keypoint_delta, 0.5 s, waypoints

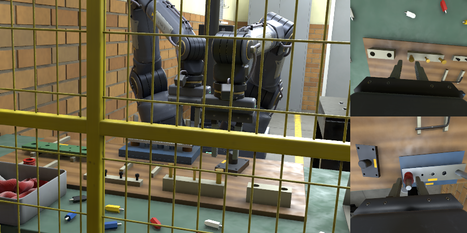R 47 276 1205, 0 100 0, -97 0 26, 38. L 119 261 922, -1 100 0, -97 -1 26, 34. Base. Camera 376, 1 20 98, 100 -4 0

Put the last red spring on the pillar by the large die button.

R491444497505499499497499501 L500500500500500501500499501 B500500500
